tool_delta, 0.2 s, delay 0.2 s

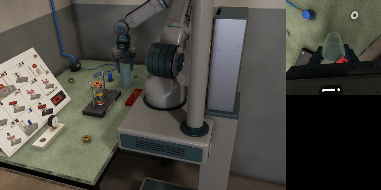R -117 580 1260, -1 100 0, 95 1 32, 58. Base. Camera 671, -2 50 86, 100 5 0

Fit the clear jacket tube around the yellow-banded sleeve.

R500499458500500500494 B500500500
